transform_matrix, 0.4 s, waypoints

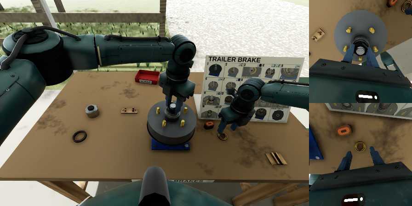R 450 -303 858, 0 0 -100, 26 -97 0, 54. L 465 -68 979, 0 0 -100, -75 -66 0, 35. Base. Head 0 44. Camera 112 0 1337, 72 0 -70, 0 -100 0
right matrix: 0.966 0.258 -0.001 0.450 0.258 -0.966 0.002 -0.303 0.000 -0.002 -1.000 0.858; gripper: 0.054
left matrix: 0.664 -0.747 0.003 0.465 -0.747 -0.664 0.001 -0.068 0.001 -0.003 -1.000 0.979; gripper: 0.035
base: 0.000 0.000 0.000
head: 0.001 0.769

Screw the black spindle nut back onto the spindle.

right matrix: 0.966 0.258 0.000 0.450 0.258 -0.966 0.002 -0.303 0.001 -0.002 -1.000 0.858
left matrix: -0.175 -0.985 0.002 0.465 -0.985 0.175 -0.002 -0.066 0.001 -0.002 -1.000 0.979; gripper: 0.025
